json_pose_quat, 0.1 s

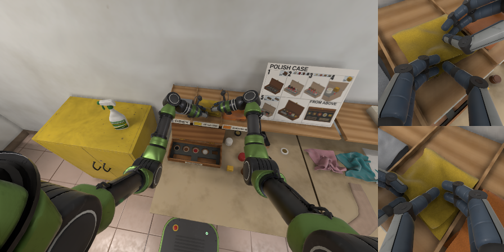R 753 -53 1153, 56 47 -68, 64 -77 0, 4, tips 0 -11 145, 12 10 147, -12 11 147. L 704 7 1153, 59 -49 -64, -64 -77 -1, 4, tips 0 11 145, 12 -10 146, -12 -10 146. Base. Camera 104 11 1811, 59 9 -80, 14 -99 0
{"right": {"position": [0.753, -0.053, 1.153], "rotation": [0.134, -0.861, -0.314, -0.376], "gripper": 0.004, "thumb": [0.000, -0.011, 0.145], "index": [0.012, 0.010, 0.147], "middle": [-0.012, 0.011, 0.147]}, "left": {"position": [0.704, 0.007, 1.153], "rotation": [0.142, 0.850, -0.311, 0.400], "gripper": 0.004, "thumb": [0.000, 0.011, 0.145], "index": [0.012, -0.010, 0.146], "middle": [-0.012, -0.010, 0.146]}, "base": [0.000, 0.000, 0.000]}

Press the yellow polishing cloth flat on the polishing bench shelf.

{"right": {"position": [0.756, -0.051, 1.151], "rotation": [0.135, -0.861, -0.313, -0.376], "gripper": 0.006, "thumb": [0.000, -0.011, 0.146], "middle": [-0.012, 0.013, 0.147]}, "left": {"position": [0.705, 0.007, 1.145], "rotation": [0.144, 0.852, -0.310, 0.396], "gripper": 0.008, "middle": [-0.012, -0.019, 0.150]}}
